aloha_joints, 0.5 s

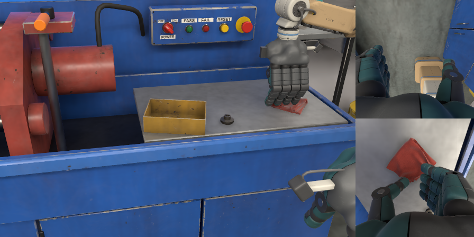R joints 11 33 95 -146 104 98, 451 -410 46, 1 1 -100, 3 100 1, 30, tips 0 -29 180, 43 26 183, 14 26 183, -14 26 183, -43 26 183. L joints 50 12 50 14 -97 96, 658 243 88, 0 0 -100, 0 -100 0, 156, tips 0 97 180, 43 -93 183, 14 -93 183, -14 -93 183, -43 -93 183. Torso joints 600. Camera 968 536 495, -18 -87 -46, -98 20 1
[0.864, 0.210, 0.870, 0.240, -1.702, 1.676, 1.00, 0.000, 0.097, 0.180, 0.043, -0.093, 0.183, 0.014, -0.093, 0.183, -0.014, -0.093, 0.183, -0.043, -0.093, 0.183, 0.193, 0.571, 1.662, -2.546, 1.814, 1.710, 0.19, 0.000, -0.029, 0.180, 0.043, 0.026, 0.183, 0.014, 0.026, 0.183, -0.014, 0.026, 0.183, -0.043, 0.026, 0.183, 0.600]

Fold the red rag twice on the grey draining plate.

[0.865, 0.210, 0.870, 0.240, -1.702, 1.676, 1.00, 0.000, 0.097, 0.180, 0.043, -0.093, 0.183, 0.014, -0.093, 0.183, -0.014, -0.093, 0.183, -0.043, -0.093, 0.183, 0.200, 0.542, 1.628, -2.585, 1.799, 1.689, 0.20, 0.000, -0.030, 0.180, 0.043, 0.026, 0.184, 0.014, 0.027, 0.183, -0.014, 0.027, 0.183, -0.043, 0.026, 0.184, 0.600]
